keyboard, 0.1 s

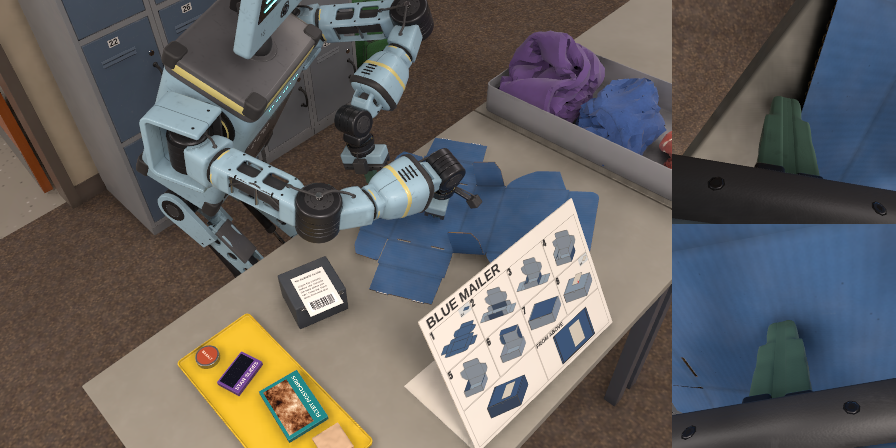R 142 1172 1160, -3 95 32, -33 29 -90, 0. L -9 1171 1269, 19 98 -7, 91 -21 -35, 0. Base. Camera 1188, -7 72 70, 100 9 0

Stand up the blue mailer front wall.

L> d2 r1 s1 l1
